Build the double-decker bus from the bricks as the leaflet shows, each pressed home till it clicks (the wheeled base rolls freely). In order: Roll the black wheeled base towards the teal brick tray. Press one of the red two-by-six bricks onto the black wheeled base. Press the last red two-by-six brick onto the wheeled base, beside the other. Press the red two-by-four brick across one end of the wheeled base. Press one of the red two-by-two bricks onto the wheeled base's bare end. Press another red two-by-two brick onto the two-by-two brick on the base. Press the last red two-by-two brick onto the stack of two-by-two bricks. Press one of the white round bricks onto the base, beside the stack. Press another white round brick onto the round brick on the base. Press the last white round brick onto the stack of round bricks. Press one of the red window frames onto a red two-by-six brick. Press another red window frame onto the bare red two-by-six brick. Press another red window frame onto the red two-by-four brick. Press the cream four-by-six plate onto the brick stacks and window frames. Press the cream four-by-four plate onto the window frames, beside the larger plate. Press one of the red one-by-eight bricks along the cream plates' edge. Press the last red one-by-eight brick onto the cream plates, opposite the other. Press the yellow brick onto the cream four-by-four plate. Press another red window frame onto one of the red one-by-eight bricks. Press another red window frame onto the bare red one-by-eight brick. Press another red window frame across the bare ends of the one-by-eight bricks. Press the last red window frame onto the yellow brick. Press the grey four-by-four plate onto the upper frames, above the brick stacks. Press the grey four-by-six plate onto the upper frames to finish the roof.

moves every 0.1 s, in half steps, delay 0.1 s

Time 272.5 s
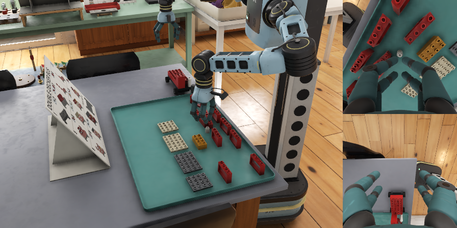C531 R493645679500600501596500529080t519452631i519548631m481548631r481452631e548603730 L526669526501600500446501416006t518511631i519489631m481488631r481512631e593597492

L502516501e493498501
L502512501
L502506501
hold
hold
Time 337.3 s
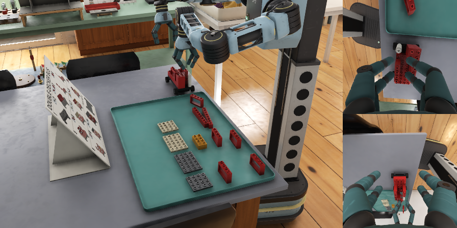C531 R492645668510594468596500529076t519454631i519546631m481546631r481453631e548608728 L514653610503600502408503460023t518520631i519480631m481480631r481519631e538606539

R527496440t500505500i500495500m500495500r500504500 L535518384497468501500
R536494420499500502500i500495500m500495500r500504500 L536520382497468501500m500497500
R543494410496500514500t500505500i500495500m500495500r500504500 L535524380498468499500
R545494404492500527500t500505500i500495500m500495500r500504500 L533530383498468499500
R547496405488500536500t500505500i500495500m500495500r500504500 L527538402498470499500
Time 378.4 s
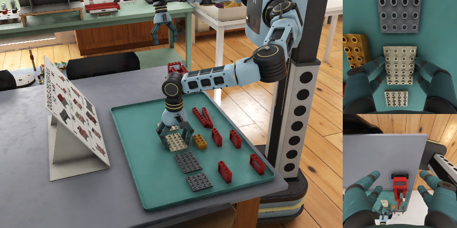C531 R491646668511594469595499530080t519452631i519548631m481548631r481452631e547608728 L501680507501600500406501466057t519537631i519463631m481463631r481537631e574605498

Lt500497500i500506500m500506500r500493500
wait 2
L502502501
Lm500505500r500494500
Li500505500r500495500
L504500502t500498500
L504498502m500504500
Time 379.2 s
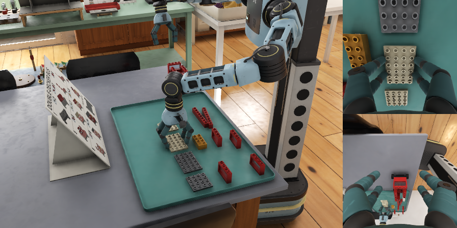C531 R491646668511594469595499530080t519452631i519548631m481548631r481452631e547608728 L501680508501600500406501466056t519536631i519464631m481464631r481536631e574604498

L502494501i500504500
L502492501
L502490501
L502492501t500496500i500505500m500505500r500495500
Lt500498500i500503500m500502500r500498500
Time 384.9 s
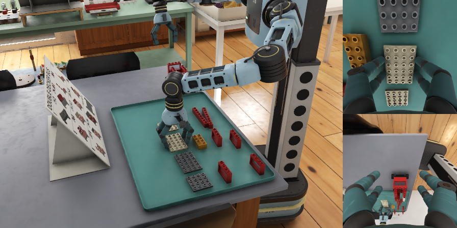C531 R491646668511594469595499530080t519452631i519548631m481548631r481452631e547608728 L501680508500600500406500467060t519538631i519462631m481462631r481538631e574604498

hold
L500506500
hold
L503506499
hold
Lm500501500
hold
Lr500499500
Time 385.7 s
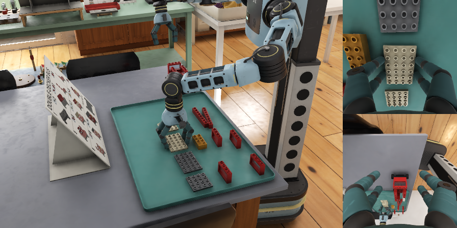C531 R491646668511594469595499530080t519452631i519548631m481548631r481452631e547608728 L501680508501600500406501467060t519538631i519462631m481462631r481538631e574605498

Lt500497500i500505500m500505500r500495500
Lt500493499i500511499m500511499r500489499
Lt500492499i500512499m500512499r500488499
Lt500494500i500509500m500509500r500491500
hold
hold
Lr500492499
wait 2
L503502499
L503498499
L503494499
L503492499
L503490499
L502492501
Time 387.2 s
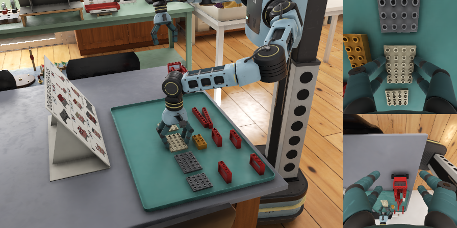C531 R491646668511594469595499530080t519452631i519548631m481548631r481452631e547608728 L501679508501600500406500467054t519535631i519465631m481465631r481534631e574604498

L502494501t500495499i500507499m500507499r500493499
Li500505499m500503499r500496500
Lt500497500m500502500
Lt500498500m500502500
Lt500503500i500497500m500497500r500504500
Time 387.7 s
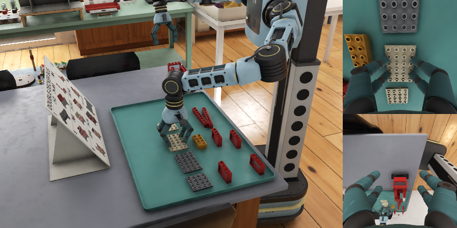C531 R491646668511594469595499530080t519452631i519548631m481548631r481452631e547608728 L501678508500600500406500467043t519530631i519471630m481471631r481529630e575604498

Lt500504500
Lm500496500
Lt500503501i500496501m500496501r500504501
Lt500504501i500495501m500495501r500505501
hold
Lt500502500i500497500m500497500
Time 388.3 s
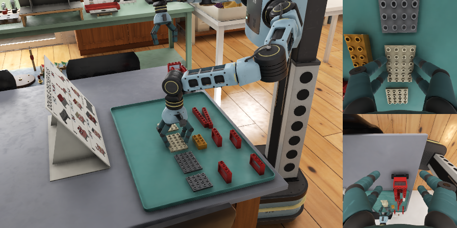C531 R491646668511594469595499530080t519452631i519548631m481548631r481452631e547608728 L501679508500600500406500467054t519536631i519465631m481465631r481535631e575604498

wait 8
L500500500
L500502500
L500506500
L502508501
L502508501
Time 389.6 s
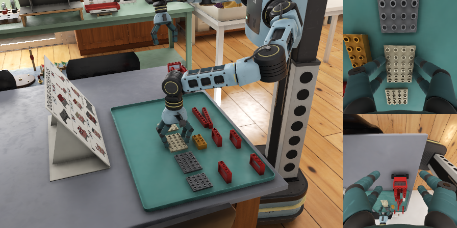C531 R491646668511594469595499530080t519452631i519548631m481548631r481452631e547608728 L500679508500600500406500467057t519537631i519463631m481463631r481536631e575604498

L502508501
L503510499
L501512498
L501514498
L500514500
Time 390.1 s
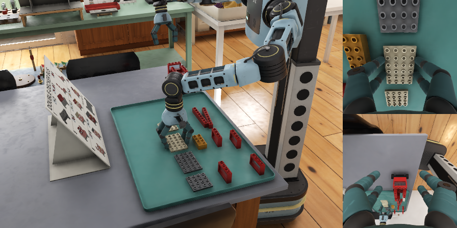C531 R491646668511594469595499530080t519452631i519548631m481548631r481452631e547608728 L500680508500600500406500467059t519537631i519462631m481462631r481538631e574605498

L501516498m500502500
L501518498i500502500
Lm500503500
hold
Li500503501
Lm500504501r500499500
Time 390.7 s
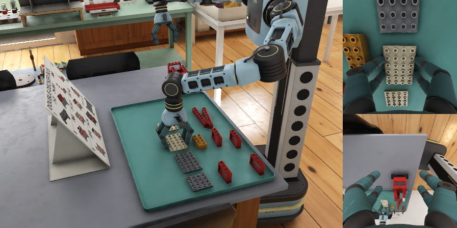C531 R491646669511594469595499530080t519452631i519548631m481548631r481452631e547608728 L500680508500600500406500467060t519537631i519461631m481461631r481537631e574605499

Li500504501
Lm500505501
L503520499
Li500505501
L502518501m500506501
L500514500
L500508500i500505500
L500504500t500498500i500505500
L500500500m500506500r500498500
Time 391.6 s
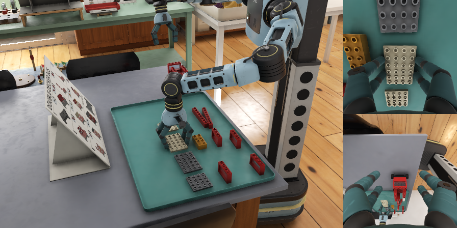C531 R491646669511594469595499530080t519452631i519548631m481548631r481452631e547608728 L500680508501600500406501467059t519538631i519462631m481462631r481538631e573605499

L503496499
L503492499i500505500
L503490499i500505500
Lm500505500r500497500
Lt500498500m500503500
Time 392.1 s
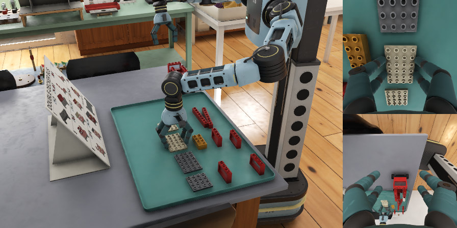C531 R491646668511594469595499530080t519452631i519548631m481548631r481452631e547608728 L500679508501600500406501467056t519537631i519465631m481465631r481538631e574605498

Lt501500500i500499500m500499500r500499500
Lt500501500i500497500m500497500r500501500
Li500496500m500496500
hold
L502494501
L502484501
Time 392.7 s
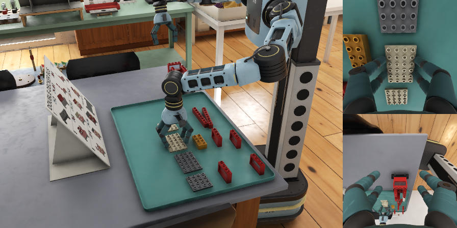C531 R491646668511594469595499530080t519452631i519548631m481548631r481452631e547608728 L500679507500600500406500467057t519537631i519464631m481464632r481537631e574604498

L501472503
L501464503
L502466501
L503476499
hold
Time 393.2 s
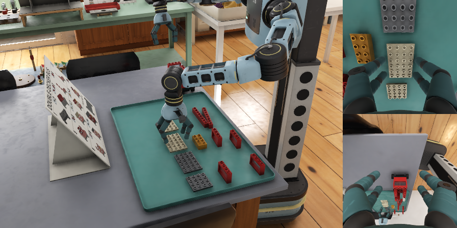C531 R491646668511594469595499530080t519452631i519548631m481548631r481452631e547608728 L500674508500600500406500467058t519537631i519463631m481463631r481537631e575603497

hold
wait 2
Lt500502500i500498500m500498500r500502500
Lt500509502i500491502m500491502r500509502
Lt500518502i500481502m500481502r500519502
Lt500524500i500475500m500475500r500525500
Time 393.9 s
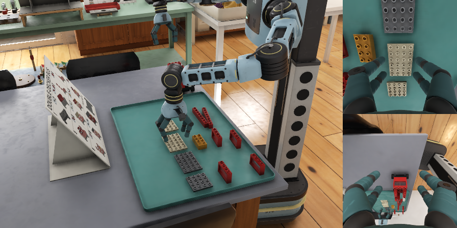C531 R491646668511594469595499530080t519452631i519548631m481548631r481452631e547608728 L500673507500600500406500467062t519540632i519461632m481461632r481539631e575602497

Li500479498m500478498r500522499
Lt500512498r500514498
hold
Li500497499
hold
